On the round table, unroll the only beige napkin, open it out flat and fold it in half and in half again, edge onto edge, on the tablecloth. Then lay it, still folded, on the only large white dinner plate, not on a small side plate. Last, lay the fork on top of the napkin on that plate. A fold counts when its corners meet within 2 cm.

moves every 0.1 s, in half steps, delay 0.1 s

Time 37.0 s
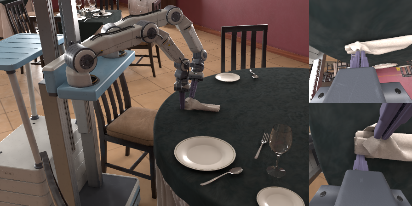C526 R530712660501600500593500464000e487597628 L543702672476574437593499463002e520594698

R499456482
R493446475
R493458479
hold
hold
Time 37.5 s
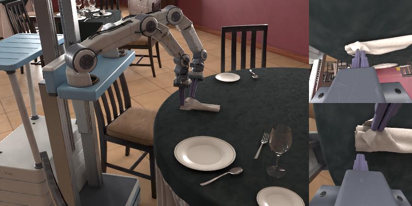C526 R529704656501600501593499464000e486588626 L543702672476574437593499462002e520594698

hold
R507512507500502502527
R514524514
R514532514
R509532509
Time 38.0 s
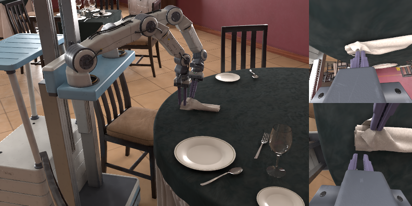C526 R531706657500600500593500463027e487593627 L543702672476574437593499463002e520594698

R502528502
R500524502
R500520500
R500516500
R500510500498500500500
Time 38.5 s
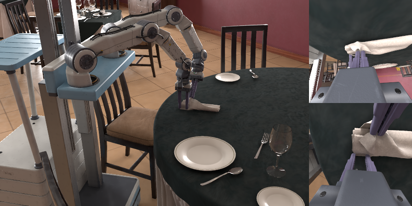C526 R531712658500600500593500463027e488597627 L543702672476574437593499463002e520594698

L500500502
L505500511
L509502523
L512502530
L513504534
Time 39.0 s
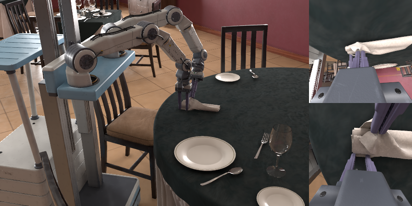C526 R531712658500600499593500463027e488598627 L544703674476574437593499463002e519596699

L511502534
L514502532
L509502521
L505502511
hold
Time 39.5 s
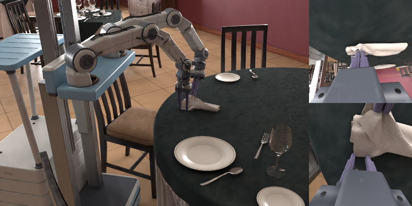C526 R531712658500600499593500463027e488598627 L546703680476574437593499462002e519599702

hold
R502500500502498500500
R502496502
R503498505
hold
R503506505
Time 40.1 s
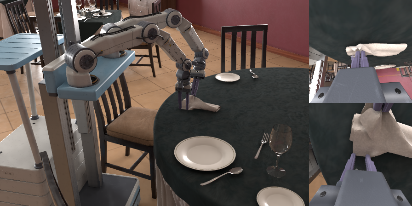C526 R532712659500600500593500464027e488598627 L546703681476574437593499463002e519599702

R502508502500500500496
hold
R498508500500500500490
R496508499500500502490
R496508499500500502491
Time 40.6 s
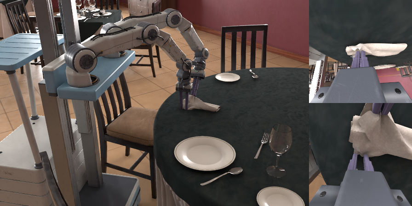C526 R532712659500600500593500464014e488599627 L546703681476574437593499462002e519599702

R494508499
R494508499500500500495
hold
R492508501
hold
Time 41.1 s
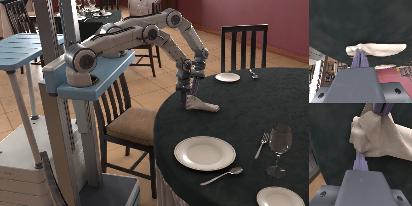C526 R532712659500600501593500464000e488598628 L546703681476574437593499462002e519599702

R492504501
R494494499
R496480499
R500458502
R503444506
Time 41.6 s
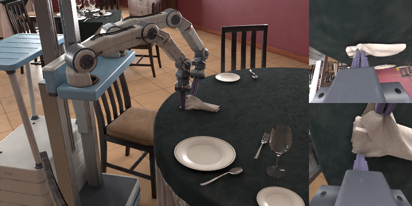C526 R531709659500600500593500464000e487596628 L546703681476574437593499462002e519599702

R503456506
R499478504
R498494500
hold
hold
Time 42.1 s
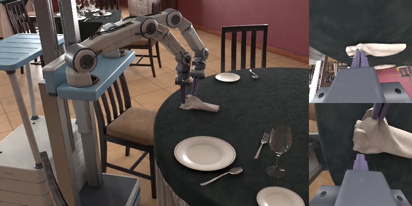C526 R531704660500600500593500464000e486592627 L546703681476574437593499462002e519599702

R501512506500512500527
R501524510500526500500
R498532512498534500500
R497530508498532500500
R497524506500522500500
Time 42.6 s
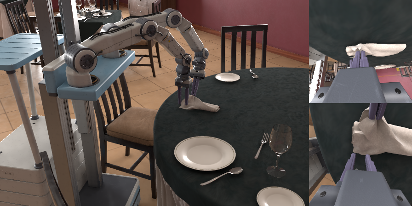C526 R531707662500600500587500451027e486596629 L546703681476574437593499462002e519599702

R500522502
R500520500
R500518498
R500512498
R501506496500498500500
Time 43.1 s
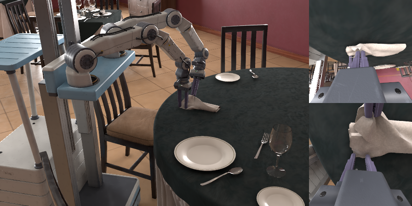C526 R531712662500600500584500445027e487600629 L546703681476574437593499462002e519599702

R501502490500488500500
R502502484500478500500
R501502480500470500500
R499502478500470500500
R499496482500478500500
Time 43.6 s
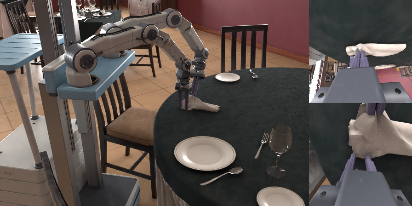C526 R531712660500600500590500456027e488598628 L546703681476574437593499462002e519599702

R497488490498488500515
R492476501
R486470510500500500500
R488476510
R493488505
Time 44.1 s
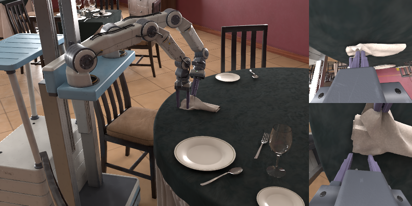C526 R530708659500600500593500462042e487593628 L546703681476574437593499462002e519599702

R498496502
hold
hold
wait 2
R498506516498510498500
R496514530497518495500
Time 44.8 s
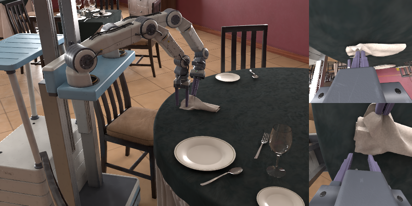C526 R529708660500600500592500461042e486593628 L546703681476574437593499462002e519599702

R494520529497516495500
R498522516
R499522504
R500520500
hold
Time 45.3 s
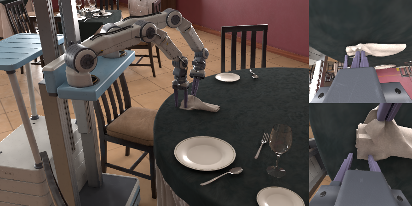C526 R529712663502600498589497455042e485598631 L546703681476574437593499462002e519599702

hold
R500506500500500500493
hold
hold
hold
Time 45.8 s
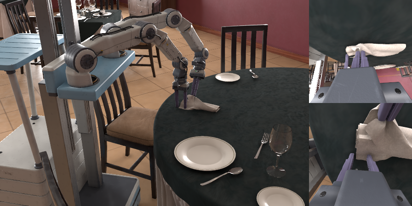C526 R529712664502600499589498455036e485598631 L546703681476574437593499462002e519599702

R502506498500502500492
R505506497
R507506493500500500490
R509506491
R509506491500500500492
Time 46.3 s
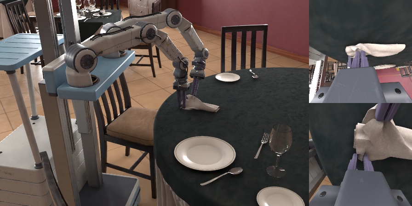C526 R530712663503600499589497455017e486599631 L546703681476574437593499463002e519599702

R511506491
R509506493500500502497
R511506491
R511506491
R511506491
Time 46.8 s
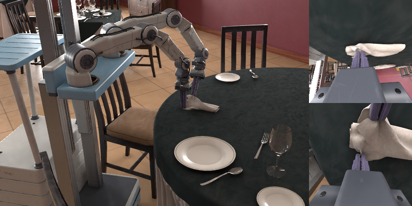C526 R532712662502600499589498455003e487600629 L546703681476574437593499462002e519599702

R507506493
R505504495
R501498496
R498486498
R494464501
